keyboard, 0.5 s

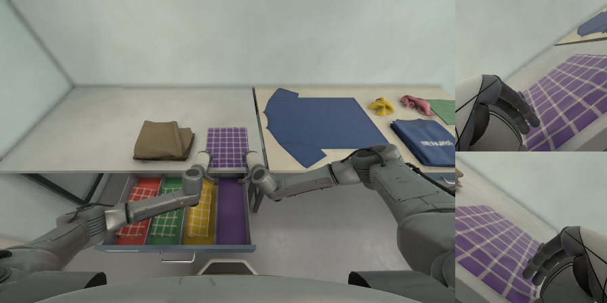R 96 722 488, -8 92 38, -10 -39 92, 38, tips 14 22 134, 25 76 135, 7 76 136, -11 77 131. L -95 721 487, 7 92 38, -8 39 -92, 35, tips 14 -24 135, 25 -76 135, 6 -76 135, -11 -77 131. Base. Head 0 52. Camera 1552, 0 79 62, 100 0 0

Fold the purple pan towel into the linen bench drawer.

R> r23 s5 k5 l1 x4 thumb 0 4 1 L> d2 r23 s5 k5 x1 thumb 0 -2 0
